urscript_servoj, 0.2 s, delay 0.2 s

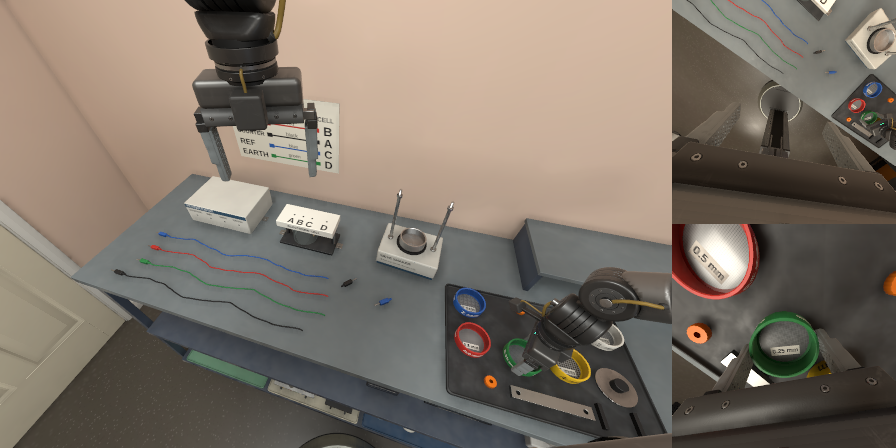R joints 74 74 -121 110 -47 -18 77, 316 -494 36, 0 0 -100, 68 -74 0, 81. L joints 157 -1 -138 102 -27 57 -163, 453 59 529, 0 0 -100, 0 -100 0, 110. Torso joints 925. Base. Camera 131 -7 742, 69 -6 -72, -9 -100 0
servoj([1.2987, 1.2865, -2.1154, 1.9121, -0.8155, -0.3191, 1.3475]) # right
rq_move(68) # right
servoj([2.7388, -0.0179, -2.4140, 1.7854, -0.4678, 0.9871, -2.8492]) # left
rq_move(0) # left
set_torso([0.925])
set_base([0.000, 0.000, 0.0000])

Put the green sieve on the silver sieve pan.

servoj([1.4379, 1.3053, -2.0331, 2.0361, -1.0480, -0.2859, 1.4893]) # right
rq_move(85) # right
servoj([2.7364, -0.0182, -2.4169, 1.7824, -0.4675, 0.9878, -2.8523]) # left
set_base([0.000, 0.000, 0.0001])
